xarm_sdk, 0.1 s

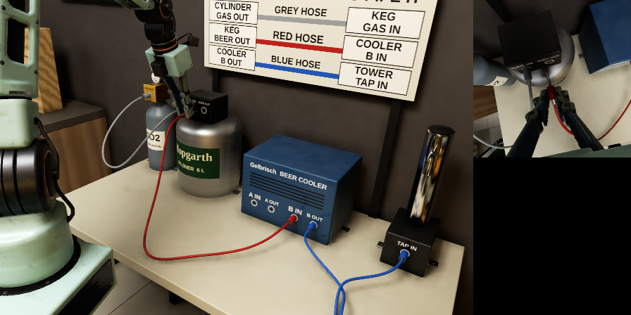R 588 -27 1052, 33 -11 -94, -31 -95 0, 15. Base. Camera -338 -428 1358, 88 24 -41, 27 -96 3
arm.set_servo_cartesian([587.5, -26.6, 1051.6, -179.9, -20.4, -18.3])
arm.set_gripper_position(90)
base.move(0.0, 0.0, 0.0)

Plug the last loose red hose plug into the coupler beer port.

arm.set_servo_cartesian([589.5, -30.0, 1051.6, -179.9, -20.3, -18.3])
arm.set_gripper_position(1)
